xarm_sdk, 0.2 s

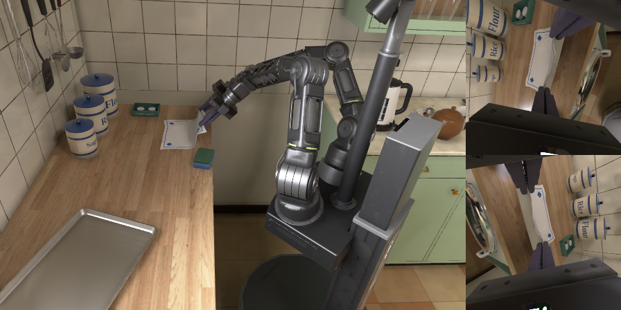R 663 -1 87, 55 54 -64, 46 45 77, 2. L 569 89 88, 48 46 -75, -54 -52 -66, 2. Camera -315 967 824, 52 -63 -58, -75 -66 5
right.set_servo_cartesian([662.5, -1.1, 86.9, 129.7, -0.2, 134.6])
right.set_gripper_position(15)
left.set_servo_cartesian([569.5, 89.0, 87.9, -138.4, 0.0, -45.9])
left.set_gripper_position(16)

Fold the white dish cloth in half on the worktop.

right.set_servo_cartesian([687.8, 27.8, 98.3, 134.0, 0.1, 134.3])
right.set_gripper_position(0)
left.set_servo_cartesian([593.6, 117.1, 99.7, -145.3, 0.0, -45.8])
left.set_gripper_position(3)
